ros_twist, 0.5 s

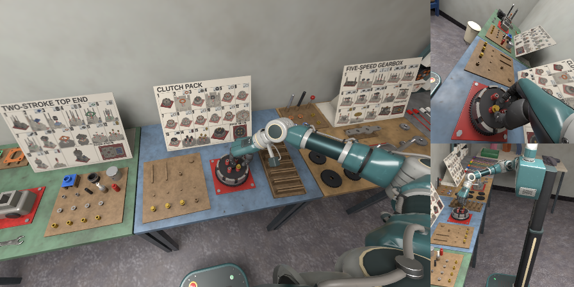R 468 -179 912, 1 0 -100, 29 96 0, 10, tips 15 29 125, 15 64 126, 6 44 74, -10 40 66, -22 39 59. Base. Head -11 53. Camera 126 -19 1529, 59 -11 -80, -19 -98 0

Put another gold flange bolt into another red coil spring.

twist: {linear: {x: -0.053, y: 0.158, z: 0.016}, angular: {x: -0.01, y: 0.01, z: 0.21}}
gripper: {position: 0.013}
thumb: {thumb_x: 0.000, thumb_y: -0.003, thumb_z: 0.000}
index: {index_x: 0.000, index_y: 0.004, index_z: 0.000}
middle: {middle_x: 0.000, middle_y: 0.000, middle_z: 0.000}
ring: {ring_x: 0.000, ring_y: 0.000, ring_z: 0.000}
little: {little_x: 0.000, little_y: 0.000, little_z: 0.000}
cmd_vel: {linear: {x: 0.000, y: 0.000}, angular: {z: 0.000}}
head: {pan: 0.00, tilt: 0.00}
